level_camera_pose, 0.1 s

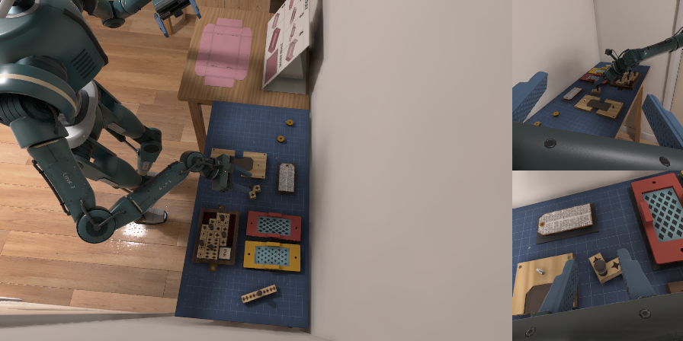R 19 933 396, 79 61 -5, -6 0 -100, 46. L -203 684 837, 42 7 -91, -86 34 -37, 110. Base. Camera 1016, 5 90 43, 100 -5 0
R505733349579561495494500400046 L449671459542507409414534463110 B500500500

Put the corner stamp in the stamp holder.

R505734349
